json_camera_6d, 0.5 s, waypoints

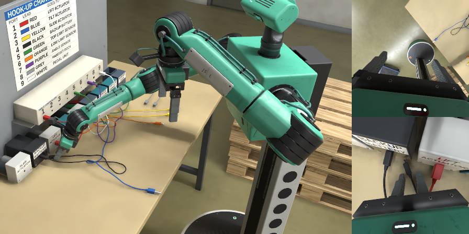R -509 162 1750, -54 71 45, -5 -57 82, 27. L -22 -33 1059, -8 83 56, -25 -56 79, 110. Base. Camera 1968, 8 -83 -56
{"right": {"position": [-0.509, 0.162, 1.750], "rotation": [-0.842, -0.417, -0.341, -0.053, -0.565, 0.823], "gripper": 0.027}, "left": {"position": [-0.022, -0.033, 1.059], "rotation": [-0.965, 0.079, -0.250, -0.251, -0.559, 0.790], "gripper": 0.110}, "base": [0.000, 0.000, 0.000]}

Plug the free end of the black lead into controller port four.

{"right": {"position": [-0.523, 0.165, 1.748], "rotation": [-0.841, -0.419, -0.342, -0.053, -0.565, 0.823], "gripper": 0.027}, "left": {"position": [-0.022, -0.033, 1.059], "rotation": [-0.965, 0.079, -0.251, -0.251, -0.559, 0.791], "gripper": 0.110}, "base": [0.000, 0.000, 0.000]}
